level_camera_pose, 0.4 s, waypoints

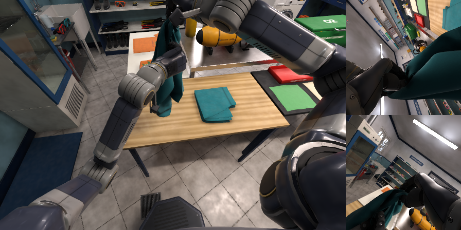R -2 188 524, -30 77 56, -37 -64 68, 1, tips 18 42 123, 24 59 127, 4 56 125, -13 50 122, -28 51 109. L -11 279 471, -17 14 98, -98 5 -18, 0, tips 15 -40 126, 21 -52 126, 3 -49 125, -12 -47 122, -28 -49 109. Base. Camera 1603, -1 80 60, 100 1 0
R500547381470577556463436568001t500500500i500500500m500500500r500500500l500500500 L497570368483514598402505482000t500500500i500500500m500500500r500500500l500500500 B500500500

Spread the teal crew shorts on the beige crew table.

R500549383457577548449436557000t501526487i496480492m501490495r500500499 L495569366491533594402511487000t504464483i498520490m502508496l501499500
